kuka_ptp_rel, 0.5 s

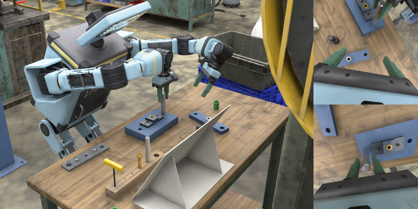R joints 133 -6 -93 85 -76 87 -86, 415 119 125, 0 0 -100, -5 -100 0, 36. L joints 122 40 -81 71 119 -105 -94, 546 237 160, -34 -37 -87, -74 67 0, 110. Torso joints 382. Base. Camera 1330 -1248 940, -51 73 -46, 82 57 -1

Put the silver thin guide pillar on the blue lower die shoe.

R: PTP_REL {A1 4.25, A2 0.74, A3 4.49, A4 -2.63, A5 3.79, A6 5.26, A7 -2.01}
